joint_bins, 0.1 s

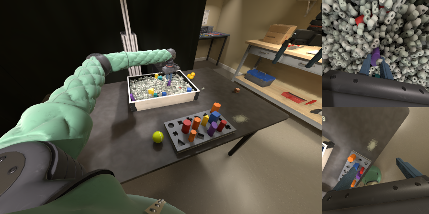R joints 92 44 -65 90 -89 116 -135, 834 -303 399, 0 0 -100, 0 -100 0, 110. L joints 90 40 -95 73 91 -85 -92, 956 325 114, 0 0 -100, -82 58 0, 24. Torso joints 570. Base. Head 24 42. Camera 141 34 585, 67 30 -68, 41 -91 0

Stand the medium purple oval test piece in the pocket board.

129 128 128 127 128 129 128 255 133 128 127 128 131 125 128 30 125 128 128 128 128 128
